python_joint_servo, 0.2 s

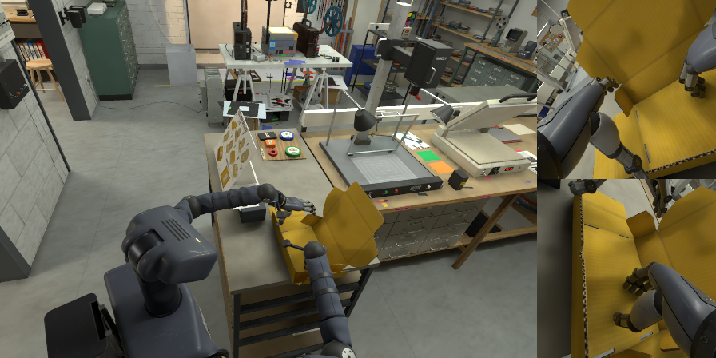R joints 71 12 -73 83 50 -67 32, 598 70 878, 0 0 -100, 81 59 0, 44, tips 15 17 124, 21 77 125, 4 76 125, -12 76 122, -28 79 110. L joints 56 45 -45 98 50 -67 23, 645 225 940, 17 -6 -98, -94 27 -18, 96, tips 16 37 105, 21 -130 107, 4 -130 108, -13 -130 104, -30 -123 86. Torso joints 631. Base. Camera 12 -384 1860, 47 62 -63, 83 -56 8
right.servo_j([1.231, 0.213, -1.276, 1.443, 0.874, -1.173, 0.564])
right.gripper.move(0.044)
right.move_thumb(0.015, 0.017, 0.124)
right.move_index(0.021, 0.077, 0.125)
right.move_middle(0.004, 0.076, 0.125)
right.move_ring(-0.012, 0.076, 0.122)
right.move_little(-0.028, 0.079, 0.110)
left.servo_j([0.978, 0.784, -0.781, 1.702, 0.876, -1.169, 0.405])
left.gripper.move(0.096)
left.move_thumb(0.016, 0.037, 0.105)
left.move_index(0.021, -0.130, 0.107)
left.move_middle(0.004, -0.130, 0.108)
left.move_ring(-0.013, -0.130, 0.104)
left.move_little(-0.030, -0.123, 0.086)
torso.move(0.631)
base.move(0.000, 0.000, 0.000)

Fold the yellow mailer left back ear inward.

right.servo_j([1.223, 0.215, -1.281, 1.442, 0.868, -1.165, 0.566])
right.gripper.move(0.045)
right.move_thumb(0.015, 0.015, 0.125)
right.move_index(0.021, 0.076, 0.125)
right.move_little(-0.028, 0.078, 0.110)
left.servo_j([0.995, 0.767, -0.790, 1.669, 0.890, -1.189, 0.388])
left.move_thumb(0.015, 0.036, 0.107)
left.move_middle(0.004, -0.129, 0.108)
left.move_ring(-0.012, -0.130, 0.105)
left.move_little(-0.031, -0.125, 0.083)
